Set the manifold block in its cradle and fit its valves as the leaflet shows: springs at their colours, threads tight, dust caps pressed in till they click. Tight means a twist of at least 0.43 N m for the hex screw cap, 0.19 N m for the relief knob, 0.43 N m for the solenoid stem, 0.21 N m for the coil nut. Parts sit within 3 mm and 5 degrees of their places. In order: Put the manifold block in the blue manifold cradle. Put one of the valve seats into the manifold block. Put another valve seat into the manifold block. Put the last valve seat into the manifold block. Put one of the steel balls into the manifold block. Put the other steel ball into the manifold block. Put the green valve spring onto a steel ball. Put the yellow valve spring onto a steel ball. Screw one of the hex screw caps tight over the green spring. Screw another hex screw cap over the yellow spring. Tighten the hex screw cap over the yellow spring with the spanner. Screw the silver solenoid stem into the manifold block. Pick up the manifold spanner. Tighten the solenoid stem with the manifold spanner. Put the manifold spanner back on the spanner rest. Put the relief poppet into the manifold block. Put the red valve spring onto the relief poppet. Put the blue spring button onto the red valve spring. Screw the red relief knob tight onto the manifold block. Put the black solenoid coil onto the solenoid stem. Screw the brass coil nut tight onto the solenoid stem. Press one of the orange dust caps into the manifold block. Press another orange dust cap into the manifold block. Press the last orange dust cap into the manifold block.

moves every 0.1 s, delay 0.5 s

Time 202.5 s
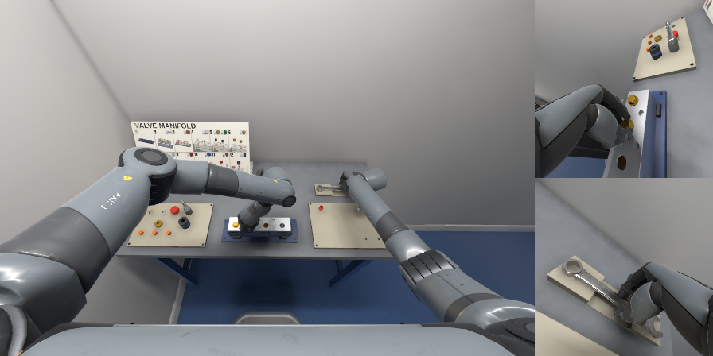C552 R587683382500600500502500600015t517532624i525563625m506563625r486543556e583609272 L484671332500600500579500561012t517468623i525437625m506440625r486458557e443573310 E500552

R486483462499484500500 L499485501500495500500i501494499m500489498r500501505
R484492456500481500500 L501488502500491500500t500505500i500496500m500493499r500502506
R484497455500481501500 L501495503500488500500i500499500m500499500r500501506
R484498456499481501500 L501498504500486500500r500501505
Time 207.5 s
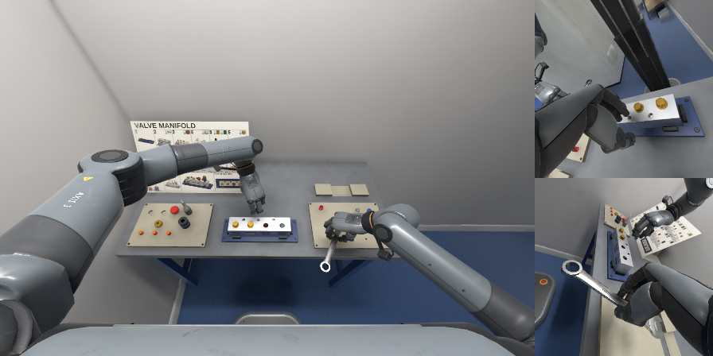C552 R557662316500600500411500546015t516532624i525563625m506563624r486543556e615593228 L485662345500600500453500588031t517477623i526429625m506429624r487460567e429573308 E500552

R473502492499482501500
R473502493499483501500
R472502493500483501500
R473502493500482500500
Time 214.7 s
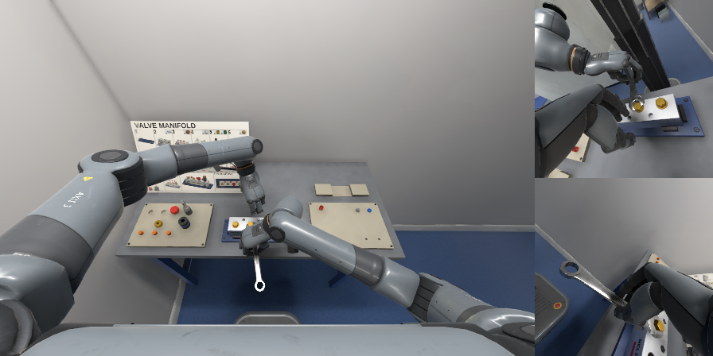C552 R490669307500600497401500485015t517531624i525562625m506562625r486543556e584614262 L485662345500600500453500588031t517477623i526429625m506429624r487460567e429573308 E500552

R502499500500493500500
R501499504500490500500 L500500500
R502500505500488500500
R502500506500486500500
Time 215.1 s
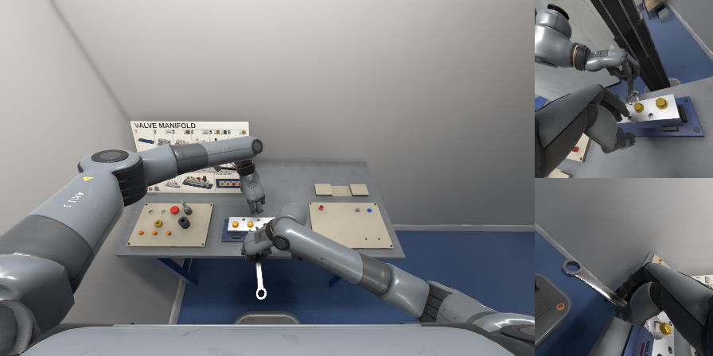C552 R492669302500600497401499485015t517531624i525562625m506562625r486543556e587614258 L485662345500600500453500588031t517477623i526429625m506429624r487460567e429573308 E500552

R502499506499486500500
R502499506499486500500
R502499507500487500500
R502499508501489500500
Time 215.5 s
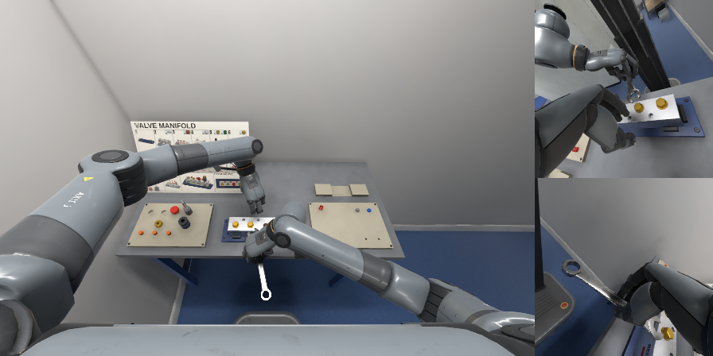C552 R493669302500600498403500474015t517531624i525562625m506562625r486543556e587614260 L485662345500600500453500588031t517477623i526429625m506429624r487460567e429573308 E500552

R502499508501490500500
R501500508500491500500
R501500508500492501500
R501499509500492501500
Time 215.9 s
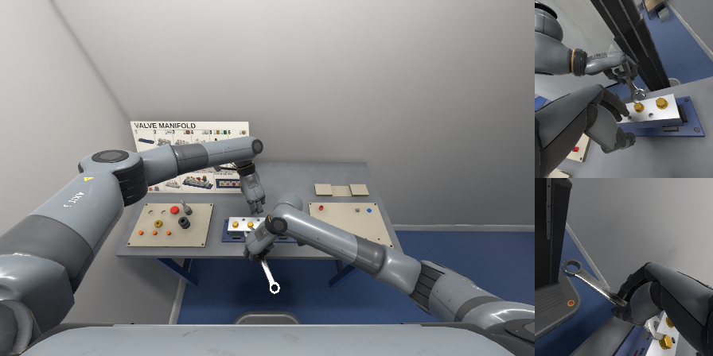C552 R494670304501600497411499454015t517531624i525562625m506562625r486543556e585611268 L485662345500600500453500588031t517477623i526429625m506429624r487460567e429573308 E500552

R501499509500492500500
R501499508501492500500
R502499506501493500500
Rt503518494m500490495
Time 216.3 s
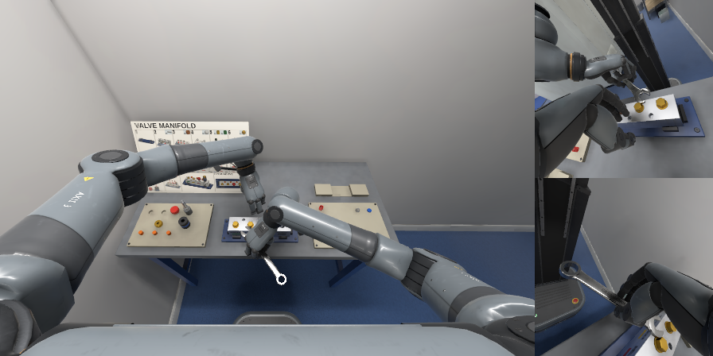C552 R494670307501600498418500443015t517531624i525562625m506563625r486543556e583609274 L485662345500600500453500588031t517477623i526429625m506429624r487460567e429573308 E500552

R500499501500499500500
hold
hold
hold
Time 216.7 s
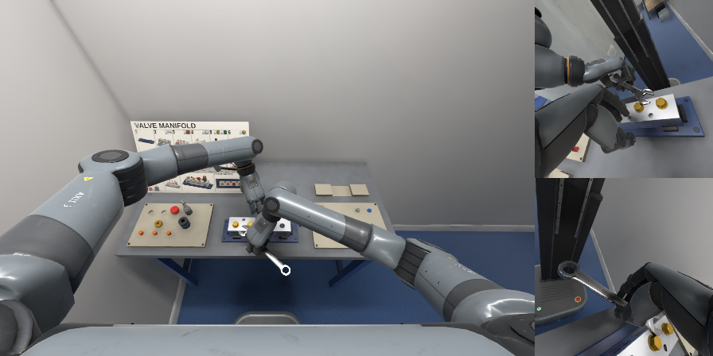C552 R495669311500600499427500432015t516531624i525562625m506563625r486543556e580607278 L485662345500600500453500588031t517477623i526429625m506429624r487460567e430573308 E500552

R498500502501502500500
R496501504501503500500
R495501503501502500500
R495499503
R496499503
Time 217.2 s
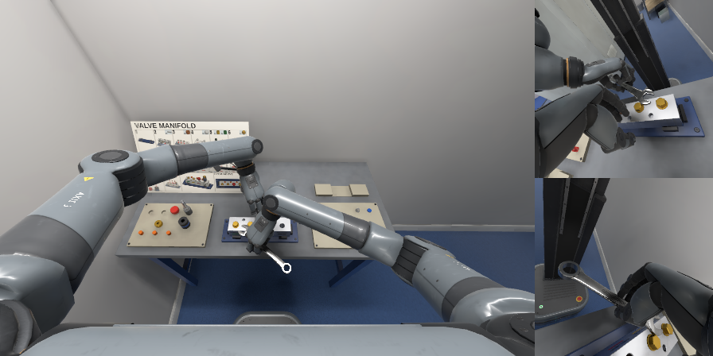C552 R495669312501600499428500430015t516531624i525562625m506563625r486543556e579607279 L485662345500600500453500588031t517477623i526429625m506429624r487460567e429573308 E500552

R497499502
R497500502
R496499502
R496499502
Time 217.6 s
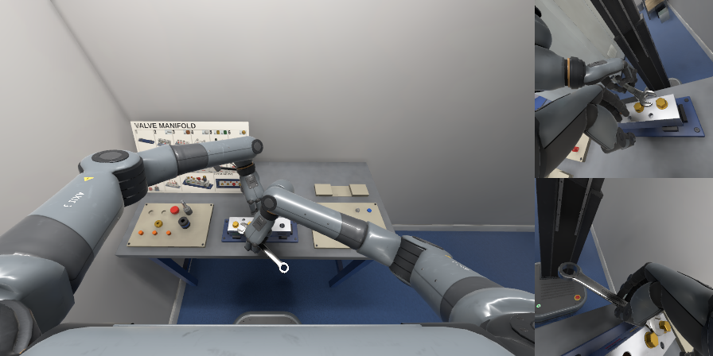C552 R493670313500600500427500432015t516531624i525562625m506563624r486543556e578607279 L485662345500600500453500588031t517477623i526429625m506429624r487460567e429573308 E500552

R496499502
hold
hold
hold
